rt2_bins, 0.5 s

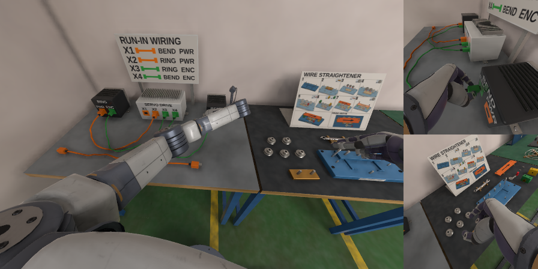R 512 -307 222, 37 60 -71, 70 -68 -21, 23, tips 15 20 124, 15 73 125, 6 43 74, -10 40 66, -22 39 60. L 717 151 59, 56 21 -80, 35 -94 0, 3, tips 14 -35 123, 16 -61 124, 7 -45 62, -10 -43 56, -22 -41 51. Base. Head 17 46. Camera 124 24 540, 67 21 -72, 29 -96 0

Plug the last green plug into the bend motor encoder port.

0 128 128 128 128 128 128 195 128 128 128 128 128 128 128 128 128 128 128 128 128 128 128 133 129 128 128 128 128 255 128 128 128 128 128 128 128 128 128 128 128 128 128 128 128 128 128 128 128 128
